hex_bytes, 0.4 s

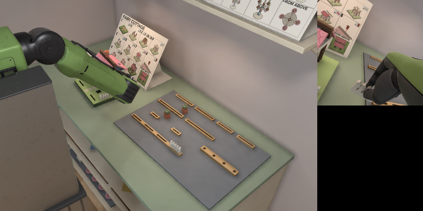R -208 899 1199, 13 99 7, 92 -15 36, 0, tips 15 39 124, 16 55 126, 6 45 63, -10 43 56. Base. Camera 1859, 1 64 77, 100 -1 0

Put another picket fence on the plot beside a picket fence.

800800800800800800FFF800800800800800800800800800800800800A9C833A04
